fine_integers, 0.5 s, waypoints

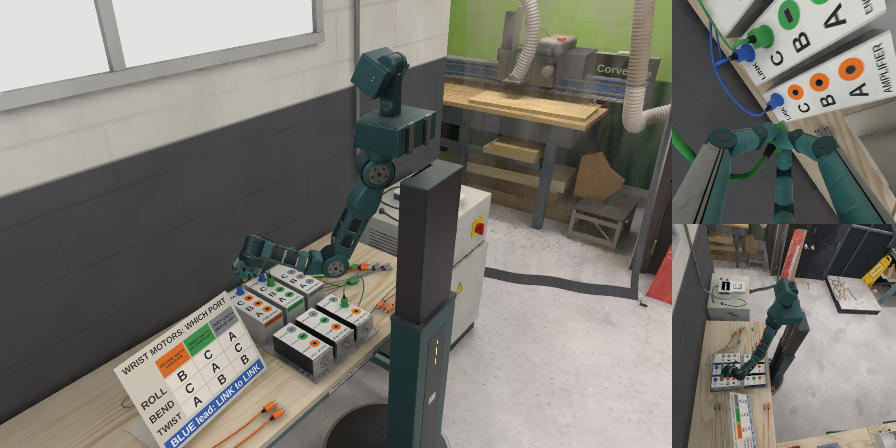R 463 223 236, 45 -2 -90, -41 88 -22, 11, tips 0 -18 152, -2 -1 148, -18 11 151. Base. Camera -740 1187 1252, 56 -68 -48, -78 -63 -2
46294,22340,23558,-6414,26148,-1777,1063,0,-1784,15196,-157,-91,14754,-1835,1059,15149,0,0,0

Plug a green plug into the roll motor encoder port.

46286,22341,23565,-6416,26147,-1785,0,0,-258,14463,-1207,-662,13965,-19,-50,14200,-2248,0,0
